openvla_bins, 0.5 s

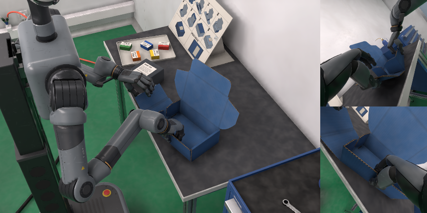R 44 131 1616, 2 71 70, 73 -50 47, 0, tips 17 39 123, 24 53 125, 6 53 124, -13 52 120. L -69 -52 1719, 59 73 33, -68 24 70, 45, tips 16 -16 123, 26 -77 125, 6 -77 125, -15 -78 121. Base. Camera 1271, -2 -71 -70

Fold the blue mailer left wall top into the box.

128 128 128 128 128 128 0 128 128 128 128 128 128 128 128 128 128 128 128 158 124 80 137 151 169 127 129 129 128 128 127 128 128 126 128 128 127 128 128 128 128
